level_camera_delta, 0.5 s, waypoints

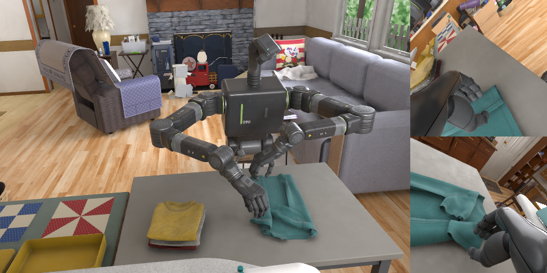R 149 705 886, 11 99 -7, 81 -13 -58, 26, tips 15 26 125, 21 67 125, 4 67 125, -13 68 122, -27 70 109. L 206 707 1116, -3 100 0, 100 3 -1, 28, tips 15 -25 124, 21 -68 125, 4 -69 125, -13 -69 122, -28 -71 109. Base. Camera 1547, -2 42 91, 100 4 0

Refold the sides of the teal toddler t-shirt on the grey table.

R493517491501500503501t500500500i500500500m500500500r500500500l500500500 L501514502500500502499t500500500i500499500m500500500r500500500l500500500 B500500500
